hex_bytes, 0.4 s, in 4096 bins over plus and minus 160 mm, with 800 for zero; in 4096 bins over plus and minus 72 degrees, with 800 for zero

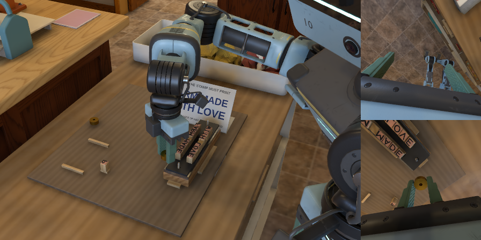R -24 620 708, -1 100 0, 57 0 -82, 26. L 165 408 234, 0 100 0, -23 0 97, 110. Base. Camera 737, 1 59 81, 100 -2 0

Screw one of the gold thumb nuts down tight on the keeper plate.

9B18097FD7FB7FC5A1DA4800800800800800800000800800800
